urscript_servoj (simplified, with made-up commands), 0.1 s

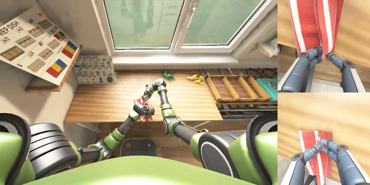R joints -4 17 75 -124 102 -95, 535 -62 825, -8 26 -96, 27 -92 -27, 0, tips 0 -10 144, 12 -2 145, -12 -2 146. L joints -42 -5 107 -156 67 -37, 359 -86 824, 1 -3 -100, 24 -97 3, 0, tips 0 9 145, 12 -3 147, -12 -1 146. Torso joints 648. Base. Head 0 58. Camera 102 0 1640, 53 0 -85, 0 -100 0
right: servoj([-0.0714, 0.3019, 1.3141, -2.1714, 1.7762, -1.6563])
right: rq_move(255)
right: set_thumb([0.000, -0.010, 0.144])
right: set_index([0.012, -0.002, 0.145])
right: set_middle([-0.012, -0.002, 0.146])
left: servoj([-0.7286, -0.0906, 1.8632, -2.7203, 1.1709, -0.6449])
left: rq_move(255)
left: set_thumb([0.000, 0.009, 0.145])
left: set_index([0.012, -0.003, 0.147])
left: set_middle([-0.012, -0.001, 0.146])
set_torso([0.648])
set_base([0.000, 0.000, 0.0000])
set_head([-0.0013, 1.0129])

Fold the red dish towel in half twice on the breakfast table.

right: servoj([-0.0670, 0.2866, 1.2916, -2.1784, 1.7578, -1.6915])
right: set_thumb([0.000, 0.017, 0.128])
right: set_index([0.012, -0.022, 0.133])
right: set_middle([-0.012, -0.023, 0.132])
left: servoj([-0.7377, -0.1058, 1.8448, -2.7196, 1.1358, -0.6510])
left: rq_move(254)
left: set_thumb([0.000, -0.019, 0.127])
left: set_index([0.012, 0.021, 0.132])
left: set_middle([-0.012, 0.022, 0.132])
set_base([0.000, 0.000, 0.0001])
